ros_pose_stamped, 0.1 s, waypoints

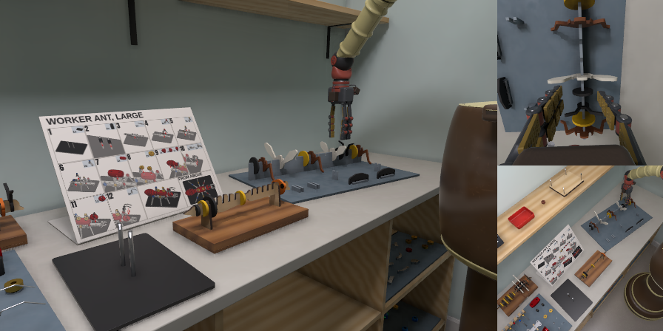R 747 -5 141, -1 0 -100, 98 17 -1, 60. Base. Camera -431 849 338, 90 -36 -23, -37 -93 0
pose: {position: {x: 0.7470, y: -0.0051, z: 0.1409}, orientation: {x: -0.643, y: -0.766, z: 0.002, w: 0.003}}
gripper: {position: 0.0604}
base: {forward: 0.0000, left: 0.0000, turn_left: 0.000}

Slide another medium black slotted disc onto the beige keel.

pose: {position: {x: 0.7530, y: -0.0090, z: 0.1235}, orientation: {x: -0.643, y: -0.766, z: 0.001, w: 0.001}}
base: {forward: 0.0003, left: -0.0005, turn_left: 0.000}
